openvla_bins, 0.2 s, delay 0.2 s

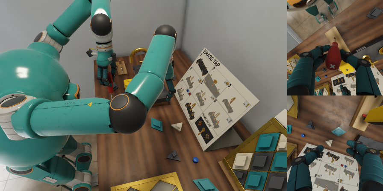R 73 -11 731, 2 76 65, -57 -53 63, 59, tips 0 -39 146, 12 37 146, -12 37 146. L -144 -62 770, 0 77 64, 39 -59 71, 18, tips 0 17 145, 12 -19 146, -12 -17 146. Base. Camera 692, -2 -76 -65

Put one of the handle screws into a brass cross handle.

128 128 128 128 128 128 119 128 128 128 128 128 128 128 128 128 127 123 132 128 128 128 7 128 128 128 128 128 128 128 128 128 128 128 128
